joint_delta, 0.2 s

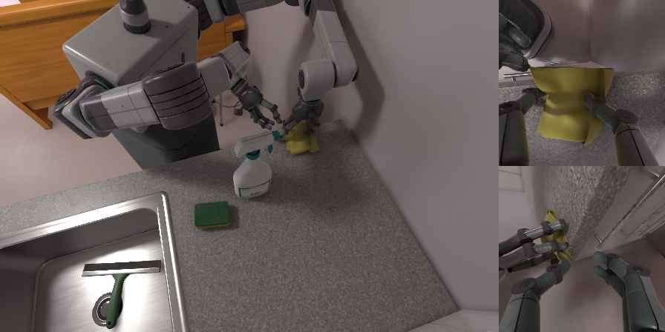R joints 132 -5 -108 112 -119 89 124, 481 87 920, 82 -4 -58, -57 2 -82, 32, tips 0 -25 145, 12 24 147, -12 24 146. L joints 123 29 -108 87 -77 84 92, 589 89 930, 4 4 -100, 79 60 6, 63, tips 0 9 145, 12 -54 147, -12 -88 140. Torso joints 161. Camera 663 -423 1602, -23 41 -88, 88 47 -1

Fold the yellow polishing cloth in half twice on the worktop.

R503503504510504505504501t500499500i500500500m500500500 L497492500490499499498499t500500500i500500500m500500500
